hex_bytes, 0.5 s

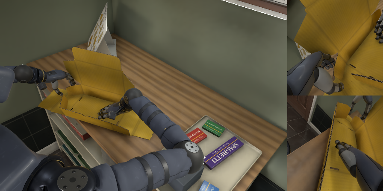R -100 774 683, 8 100 -4, -79 9 60, 30, tips 56 104 74, 27 144 97, 4 154 101, -18 144 98, -40 123 85. L -355 708 850, 20 96 20, -68 28 -68, 55, tips 15 -12 125, 20 -83 125, 3 -81 126, -12 -83 122, -27 -85 109. Base. Camera 1653, 2 66 75, 100 -3 0

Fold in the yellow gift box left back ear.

7FE8047F8800800800D8E8008008008008008008097F080C80080080080080080095F7297D47288278A96DF80080080080780C801800800800800800800800800800800800800
